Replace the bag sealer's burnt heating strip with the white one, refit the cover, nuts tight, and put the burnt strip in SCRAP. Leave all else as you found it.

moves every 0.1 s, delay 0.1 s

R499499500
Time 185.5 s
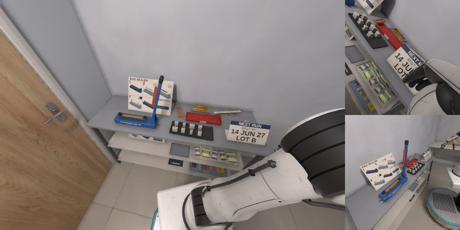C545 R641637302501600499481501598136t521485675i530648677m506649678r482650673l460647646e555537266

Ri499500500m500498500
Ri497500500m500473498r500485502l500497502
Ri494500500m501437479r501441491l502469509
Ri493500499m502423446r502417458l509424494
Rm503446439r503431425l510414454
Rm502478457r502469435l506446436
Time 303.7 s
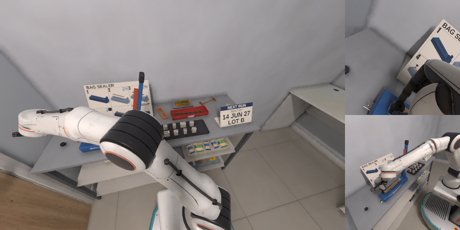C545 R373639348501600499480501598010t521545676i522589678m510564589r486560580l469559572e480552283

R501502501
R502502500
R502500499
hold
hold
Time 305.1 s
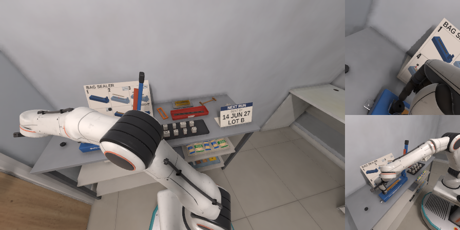C545 R373640348501600499480501598017t520541676i522593678m510564589r486561579l469559572e479552283

Rt501499500m499499508r500498505l501496506
Rt501499500i499500499m499498510r500498509l501498507
R501500500m500499507r500500506
R502501497i499500500m500498505r500501505l500501504
R504502492m500500503r500500503l501500502
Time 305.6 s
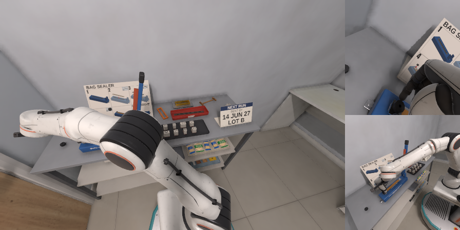C545 R373640348501600499480501598017t521539676i522595678m509562602r486558590l469556581e480552283

R510500490m500501503l501500502
R521500490m500501502r500499502
R520501504i500494499r500499502l500500502
R506500528i500492498
R492499530i500497499
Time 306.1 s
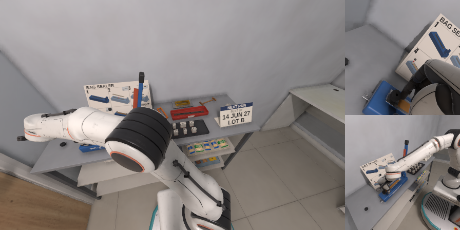C545 R379641346500600499480501598018t521539676i521596678m509562605r486558593l470556584e484549281

R484500507
R478498492i500501500
R474498497i500501501
R480498493t507504500
R496498473t507509499
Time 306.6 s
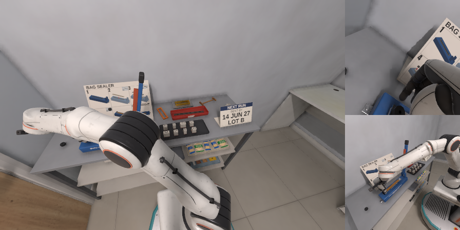C545 R370641352501600499480502598025t517531677i522594678m509562605r486557594l470556585e476556285

R510497470
R518497492t500501500
R524499507t498499500
R530500501i499495498
R522499505i499493498
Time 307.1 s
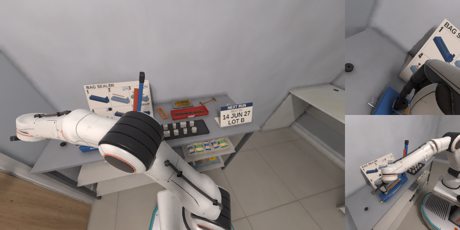C545 R374641345501600500480501598020t523540676i522600679m509562605r486557594l470556585e481551281

R505499526i500492498
R491500529
R483500507i500500501
R478498492
R474498496
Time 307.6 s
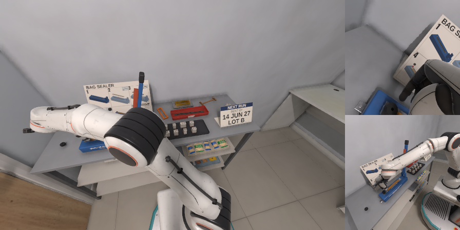C545 R375641352501600498480502598019t517537676i521593678m509562605r486557594l470556585e480553284

R481499492t506505500
R498499472t505507500
R512498469t502504500
R520497492t499500500
R525499507
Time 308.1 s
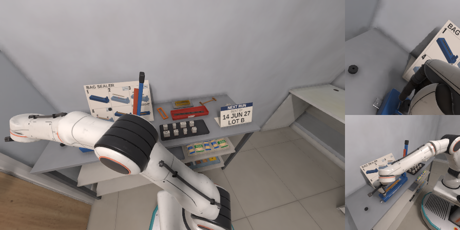C545 R370641343501600499480501598018t523540677i522595679m509562605r486557594l470556585e478553281

R532500503i499495498
R523500506i499490498
R504500527i500490498
R490501530i500496499
R484500506i500501500
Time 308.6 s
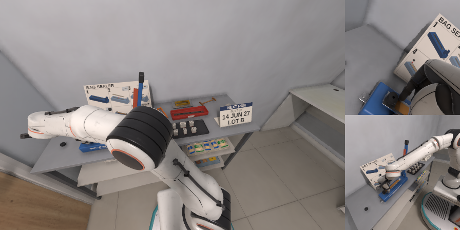C545 R378640350500600499480501598017t521539677i521593678m509562605r486557594l470556585e483550283

R479498492
R475497497
R482498493t506504499
R496498473t505507499
R510498470
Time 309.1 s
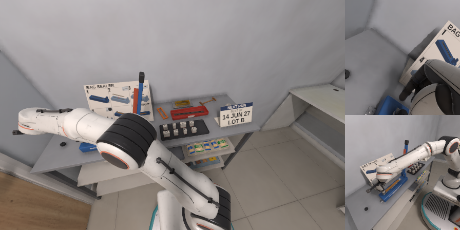C545 R368641350502600499480502598020t521536677i522594678m509562605r486557594l470556585e475557285

R519498493t499500500
R524500508
R531501503
R522500506i499492499
R505500527i500491499
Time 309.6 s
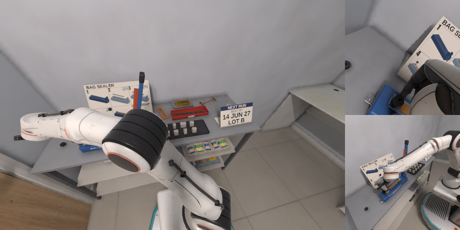C545 R377641345500600499480501598020t522539676i521600679m509562605r486557594l470556585e484549281

R491501530i500496499
R484501508i500501500
R485498491
R492498492
Rt506503500
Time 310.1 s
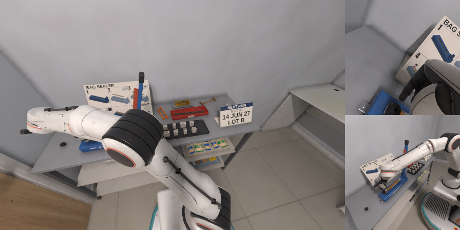C545 R374641351501600498480502598020t517536677i522593678m509562605r486557594l470556585e479553284

R500499500t506504500
hold
Rt506506500
hold
Rt505507499
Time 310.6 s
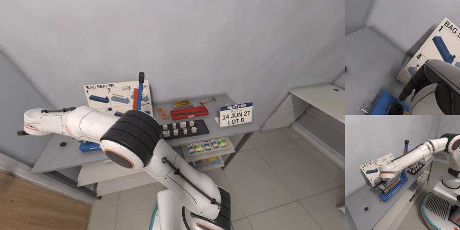C545 R373641351501600499480501598021t521536677i521594678m509562605r486557594l470556585e478554284

R495499502
R484498506t503508498
R483498498
R496499476t501510498
R510499469t499503499
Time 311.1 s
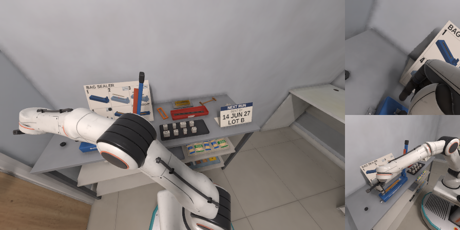C545 R368641351501600499480502598016t525540676i521594678m509562605r486557594l470556585e475557285

R518499488t497497501
R524500506t497495501
R531500503
R525499505i499493499
R507499525t499499500i500492499
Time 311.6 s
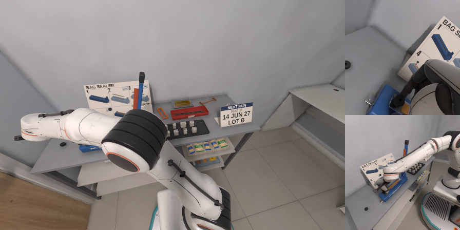C545 R377641345500600499480501598020t522540677i521599679m509562605r486557594l470556585e483549281

R492500532i500497499
R484500510
R479498492i500501500
R474497495
R478498493t508505500
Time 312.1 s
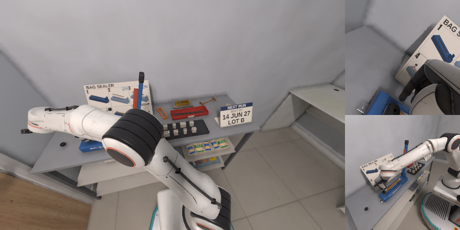C545 R373641352501600498480502598021t515535677i522593678m509562605r486557594l470556585e478554285

R493499475t508510499
R509499469
R519498490t500501500
R524499507t498499500
R531500503
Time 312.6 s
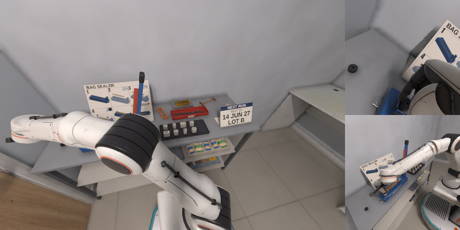C545 R372641345500600500480500598019t523540677i522598679m509562605r486557594l470556585e481551282

R525499505i499494499
R507498525i500493499
R491500531
R483500509i500499500
R478498492i500501500
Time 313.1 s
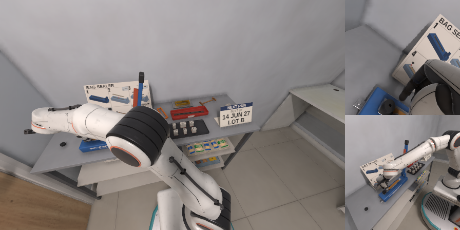C545 R377641353501600499480501598017t522539676i521593678m509562605r486557594l470556585e482551284

R475498495
R480498494t508505500
R495498475t507509499
R510498468
R518498488t500501500
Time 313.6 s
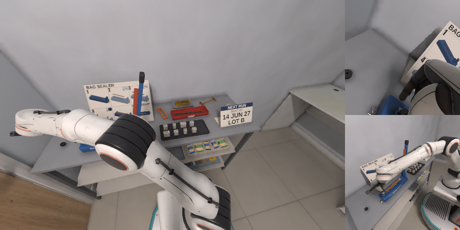C545 R368641347501600499480502598018t522539677i522594678m509562605r486557594l470556585e476556283

R524500506t498499500
R531501503i499496499
R525500504i499492499
R507499524i500491498
R491501530i500496499
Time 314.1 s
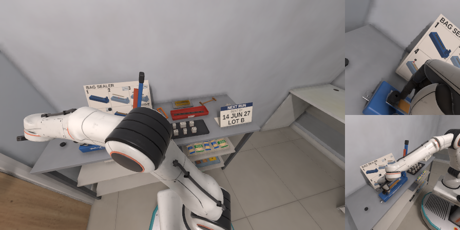C545 R379641345500600499480501598019t522539676i521596678m509562605r486557594l470556585e485548281

R484501509i499500500
R480499492i500502501
R475498496
R479499494t505503500
R495499475t505507500
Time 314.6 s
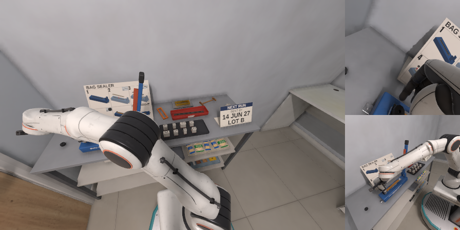C545 R370641351501600499480501598023t518533677i522594678m509562605r486557594l470556585e476556285

R511498469t502504500
R520496490t500501500
R524499507t499499500
R530500504i499493499
R523499505i499491498
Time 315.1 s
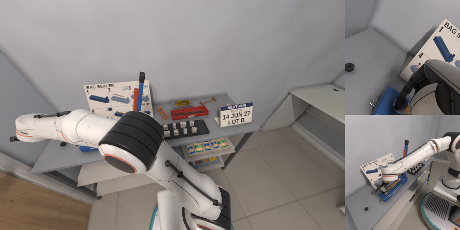C545 R374641345500600500480500598021t522540677i522601679m509562605r486557594l470556585e481551281

R506499525i499490498
R491500530i500496499
R483501509i500501500
R484499491
R491498490
